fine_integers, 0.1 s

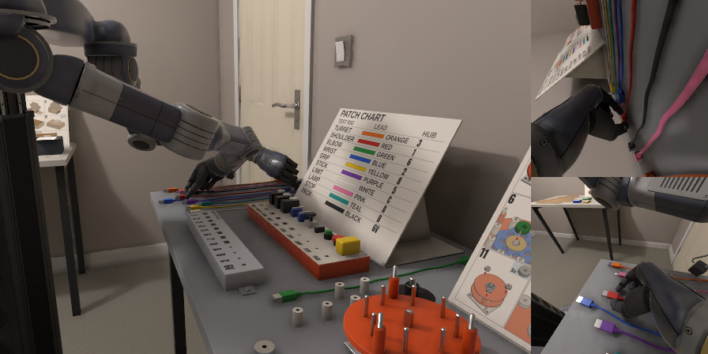R 254 246 16, -59 -22 -78, -34 94 -1, 7, tips 15 31 124, 16 63 125, 6 44 74, -10 40 66, -21 39 59. L 569 357 15, 78 25 -57, -30 95 0, 6, tips 15 -32 124, 15 -63 125, 7 -43 74, -10 -40 66, -21 -39 60. Base. Camera 474 -865 316, 0 98 -22, 100 0 0
25351,24560,1610,4227,-24352,1557,721,1530,3113,12413,1567,6298,12535,600,4371,7388,-971,4039,6563,-2090,3950,5928,56880,35739,1456,-3367,21595,1695,626,1521,-3174,12446,1524,-6253,12531,658,-4347,7359,-993,-3991,6603,-2139,-3941,5991,0,0,0

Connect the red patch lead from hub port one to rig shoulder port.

25312,24590,1298,4224,-24362,1549,200,1530,3454,12414,1567,5855,12535,573,4325,7364,-982,4039,6536,-2063,3951,5947,56919,35745,1201,-3381,21611,1694,0,1521,-3616,12446,1624,-5761,12531,646,-4333,7320,-994,-3994,6618,-2125,-3957,5949,2,1,0
